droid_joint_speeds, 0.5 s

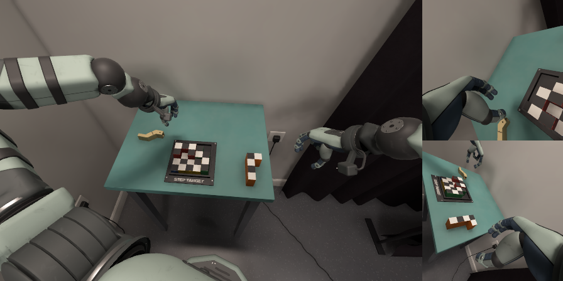R joints 136 39 49 116 30 -13 -53, 470 -89 1040, -8 7 -99, 68 73 0, 45, tips 13 11 104, 20 67 106, 5 68 105, -9 33 56. L joints 157 62 22 123 49 9 -39, 468 333 1003, -1 -2 -100, -100 -4 1, 31, tips 10 -19 105, 18 -63 105, 3 -62 105, -8 -34 56. Torso joints 738. Base. Head 24 53. Camera 121 31 1464, 55 25 -80, 40 -91 0

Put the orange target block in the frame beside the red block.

[-0.46, -0.60, 0.03, -0.79, -0.41, -0.93, -0.77, 0.51, 0.000, 0.004, 0.000, 0.000, -0.002, -0.001, 0.000, -0.003, -0.001, 0.000, 0.002, 0.000, 0.06, 0.23, -0.20, -0.63, -0.22, -0.65, -1.19, 0.61, 0.000, 0.000, 0.000, 0.000, 0.000, 0.000, 0.000, 0.000, 0.000, 0.000, 0.000, 0.000, 0.000, 0.000, 0.000, 0.000, 0.00, 0.00]
